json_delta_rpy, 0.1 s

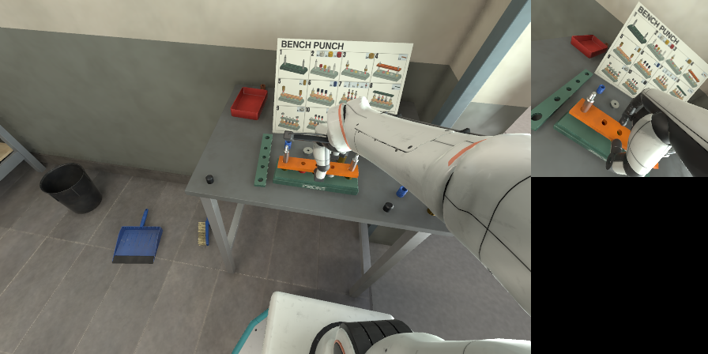R 515 109 48, -3 0 -100, 100 2 -3, 19, tips 25 38 155, 25 93 156, 9 64 89, -14 61 80, -31 59 72. Base. Camera 15 171 597, 62 12 -78, 19 -98 0

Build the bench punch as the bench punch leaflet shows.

{"arm": {"position": {"x": -0.3, "y": -0.1, "z": -0.8}, "grip": 0.03}}
